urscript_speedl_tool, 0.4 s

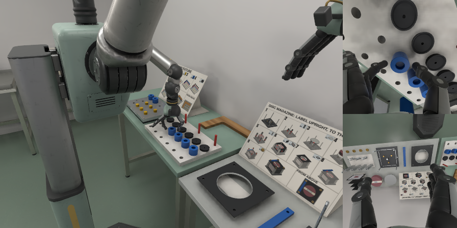R 313 123 399, 0 100 0, -50 0 87, 126, tips 0 -75 145, 23 74 147, 0 74 147, -23 74 147. L 7 584 997, 0 100 0, 97 0 -26, 55, tips 0 38 145, 23 -99 133, 0 -35 146, -23 -103 129. Base. Camera 622, 0 45 89, 100 -1 0

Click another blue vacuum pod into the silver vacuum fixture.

speedl(in_tool([0.000, 0.000, 0.000, 0.00, 0.00, 0.00]), a=5) # right
rq_move(0) # right
set_thumb([0.000, 0.000, 0.000]) # right
set_index([0.000, 0.000, 0.000]) # right
set_middle([0.000, 0.000, 0.000]) # right
set_ring([0.000, 0.000, 0.000]) # right
speedl(in_tool([0.000, 0.000, 0.008, 0.00, 0.00, 0.00]), a=5) # left
rq_move(170) # left
set_thumb([0.000, -0.017, 0.000]) # left
set_index([0.000, 0.000, 0.000]) # left
set_middle([0.000, 0.018, 0.000]) # left
set_ring([0.000, 0.000, 0.000]) # left
set_base([0.000, 0.000, 0.000])
